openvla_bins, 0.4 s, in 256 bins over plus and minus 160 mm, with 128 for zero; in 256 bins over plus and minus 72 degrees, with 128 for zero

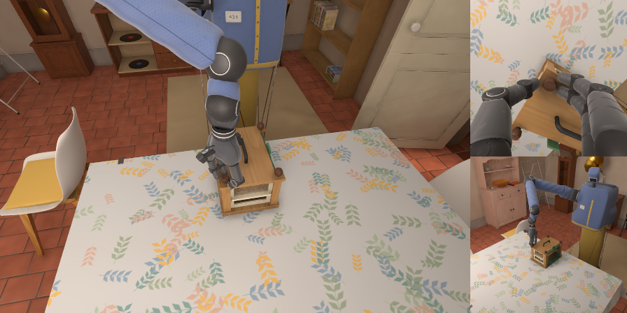R -28 64 741, 0 68 73, -61 -58 54, 32, tips 0 -28 176, 15 26 178, -15 27 178. Base. Camera 785, 0 -68 -73

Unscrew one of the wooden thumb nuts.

127 128 128 127 180 184 53 128 128 128 128 128 128 128 128 128 128 128 128
